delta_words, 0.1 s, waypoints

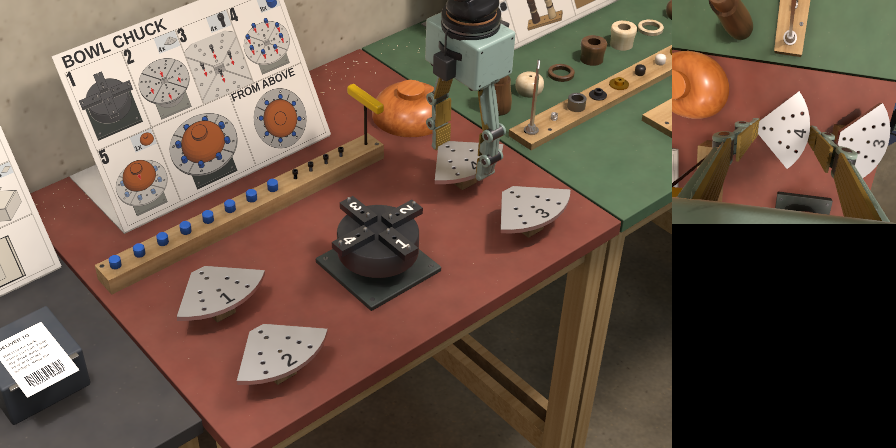R 182 1128 1484, 0 100 0, 61 0 -79, 95. Camera 1192, -2 65 76, 100 3 0

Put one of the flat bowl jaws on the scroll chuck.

R left 14 up 34 near 16 cw 6 close 9
